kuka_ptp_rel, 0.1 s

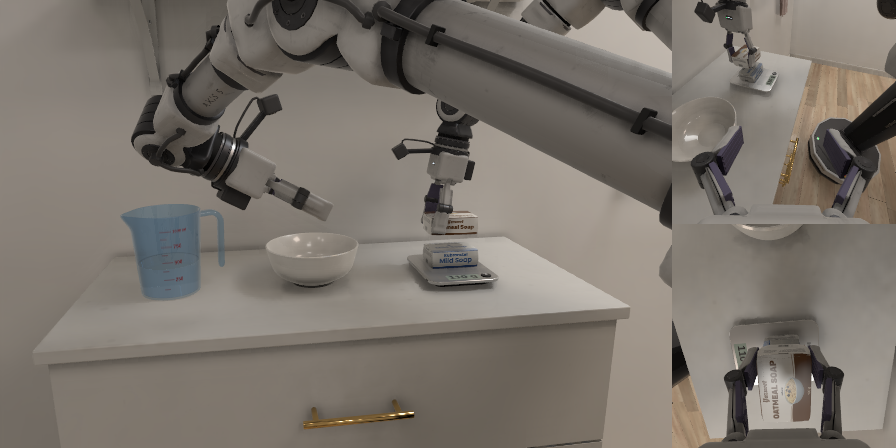R joints 143 22 97 -13 -37 -47, 585 -360 99, 15 13 -98, 68 -74 0, 60. L joints 119 -11 55 59 -94 56, 609 -32 185, -43 -75 -50, -87 49 0, 96. Torso joints 604. Camera 148 538 334, 58 -78 -23, -80 -59 -1

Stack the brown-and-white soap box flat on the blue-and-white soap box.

R: PTP_REL {A1 0.06, A2 -0.04, A3 0.17, A4 -0.24, A5 -0.05, A6 -0.14}
R: GRIP(50.4)
L: PTP_REL {A1 0.06, A2 0.00, A3 0.10, A4 0.00, A5 0.02, A6 -0.05}
